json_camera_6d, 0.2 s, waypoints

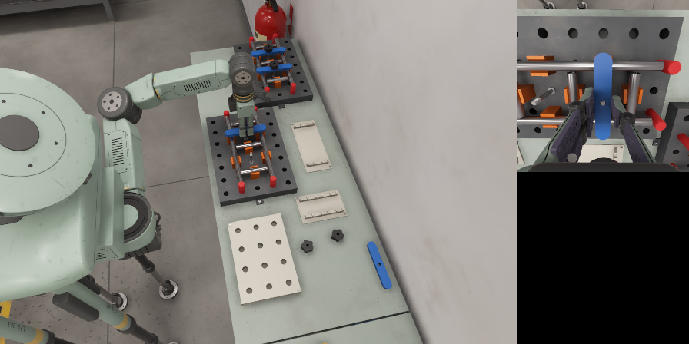R -43 -147 1188, 1 55 84, -20 -82 54, 24. Base. Camera 1006, 0 -55 -84
{"arm": {"position": [-0.043, -0.147, 1.188], "rotation": [-0.979, 0.172, -0.106, -0.202, -0.818, 0.538], "gripper": 0.024}, "base": [0.000, 0.000, 0.000]}

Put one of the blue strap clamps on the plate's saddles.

{"arm": {"position": [-0.043, -0.145, 1.192], "rotation": [-0.979, 0.173, -0.106, -0.203, -0.818, 0.538], "gripper": 0.000}, "base": [0.000, 0.000, 0.000]}
